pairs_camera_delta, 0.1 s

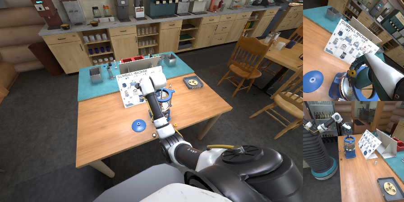R -11 -39 774, -2 67 74, -25 -72 65, 18, tips 15 30 124, 24 62 125, 6 63 125, -10 41 58, -21 40 52. Base. Head -25 48. Camera 839, 0 -67 -74

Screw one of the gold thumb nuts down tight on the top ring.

position x=+0 y=+0 z=+1 rotation rx=-0.5 ry=+21.4 rz=+23.1 grip=-14 thumb thumb_x=+2 thumb_y=+19 thumb_z=-6 index index_x=-2 index_y=-9 index_z=-3 middle middle_x=+0 middle_y=-11 middle_z=-4 ring ring_x=-1 ring_y=+1 ring_z=-1 little little_x=+0 little_y=+1 little_z=-1 | base forward=+0 left=+0 turn_left=+0.0 | head pan=+0.1 tilt=+0.1
